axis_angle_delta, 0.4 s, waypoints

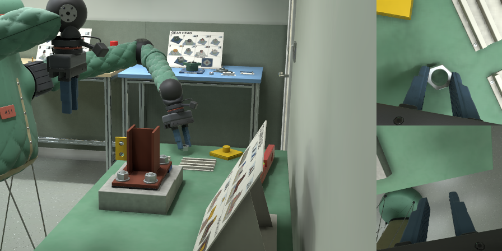R 658 -520 335, 0 0 -100, 14 -99 0, 28. L 688 261 34, 32 -19 -93, -50 -87 0, 29. Camera 1267 -1611 602, -28 93 -24, 96 29 2

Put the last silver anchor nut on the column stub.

right position: 0.0 0.0 0.1; rotation: -0.14 0.18 0.97 0.5
left position: -0.2 -1.8 3.9; rotation: 0.41 -0.91 0.08 0.3; gripper: 0.0
